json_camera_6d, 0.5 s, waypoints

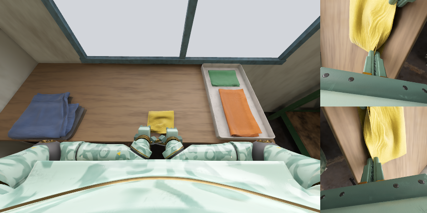R 49 140 623, -3 -14 99, 0 -99 -14, 3. L -62 126 624, 6 -20 98, 0 98 20, 2. Base. Head 0 60. Camera 1408, 0 -50 -87
{"right": {"position": [0.049, 0.140, 0.623], "rotation": [-1.000, 0.000, -0.025, 0.004, -0.990, -0.143], "gripper": 0.003}, "left": {"position": [-0.062, 0.126, 0.624], "rotation": [0.998, 0.014, -0.062, -0.001, 0.981, 0.196], "gripper": 0.002}, "base": [0.000, 0.000, 0.000], "head": [0.001, 1.048]}

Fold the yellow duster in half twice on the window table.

{"right": {"position": [0.052, 0.140, 0.622], "rotation": [-1.000, 0.004, -0.017, -0.001, -0.990, -0.142], "gripper": 0.005}, "left": {"position": [-0.065, 0.124, 0.625], "rotation": [0.999, 0.011, -0.048, -0.001, 0.976, 0.217], "gripper": 0.016}, "base": [0.000, 0.000, 0.000], "head": [0.001, 1.047]}
